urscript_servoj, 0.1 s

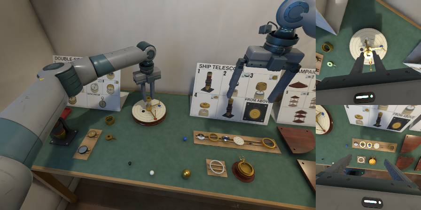R joints 102 43 -84 102 -78 102 -119, 590 -237 305, 0 0 -100, 0 -100 0, 128. L joints 84 24 -84 69 83 -92 82, 739 172 118, 0 0 -100, 60 -80 0, 33. Torso joints 676. Base. Head 10 42. Camera 139 14 627, 73 13 -67, 17 -99 0
servoj([1.7873, 0.7484, -1.4583, 1.7799, -1.3600, 1.7881, -2.0781]) # right
rq_move(0) # right
servoj([1.4672, 0.4235, -1.4580, 1.2107, 1.4557, -1.6010, 1.4242]) # left
rq_move(190) # left
set_torso([0.676])
set_base([0.000, 0.000, 0.0000])
set_head([0.1729, 0.7328])

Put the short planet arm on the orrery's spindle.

servoj([1.4578, 0.4214, -1.4602, 1.2067, 1.4498, -1.5918, 1.4217]) # left
rq_move(255) # left
set_base([0.000, 0.000, -0.0004])
set_head([0.1707, 0.7326])
